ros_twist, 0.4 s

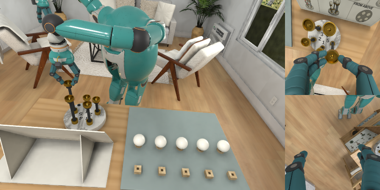R 353 -305 326, 0 0 -100, 0 100 0, 126, tips 0 -75 146, 12 74 147, -12 74 147. L 528 128 217, -1 1 -100, 73 -69 -2, 27, tips 0 22 145, 12 -22 146, -12 -22 146. Base. Camera 833 721 646, -66 -43 -62, -60 79 10

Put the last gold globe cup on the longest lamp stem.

right_twist: {linear: {x: 0.000, y: 0.000, z: 0.000}, angular: {x: 0.00, y: 0.00, z: 0.00}}
right_gripper: {position: 0.126}
right_thumb: {thumb_x: 0.000, thumb_y: 0.000, thumb_z: 0.000}
right_index: {index_x: 0.000, index_y: 0.000, index_z: 0.000}
right_middle: {middle_x: 0.000, middle_y: 0.000, middle_z: 0.000}
left_twist: {linear: {x: 0.000, y: 0.000, z: -0.005}, angular: {x: 0.00, y: 0.00, z: 0.00}}
left_gripper: {position: 0.015}
left_thumb: {thumb_x: 0.000, thumb_y: 0.050, thumb_z: 0.017}
left_index: {index_x: 0.000, index_y: -0.040, index_z: 0.013}
left_middle: {middle_x: 0.000, middle_y: -0.038, middle_z: 0.012}
cmd_vel: {linear: {x: 0.000, y: 0.000}, angular: {z: 0.000}}
